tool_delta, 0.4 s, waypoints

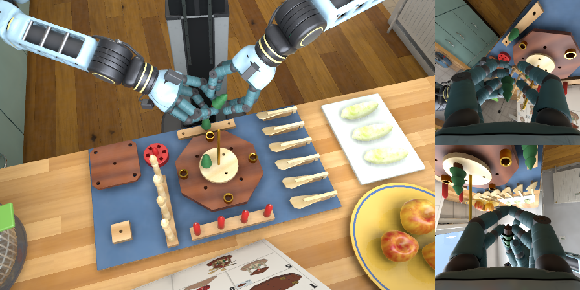R -21 588 437, 83 54 -10, 13 -1 99, 0, tips 19 -4 131, 19 8 131, -19 14 131, -19 -12 131. L 10 564 451, -59 80 -10, 70 45 -55, 31, tips 19 23 131, 19 -24 131, -19 -24 131, -19 24 131. Base. Camera 738, 0 86 51, 100 0 0

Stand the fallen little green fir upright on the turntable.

Rt500507497i500489495m500487495r500513495 L500500500500500500490t500495500i500505500m500505500r500495500
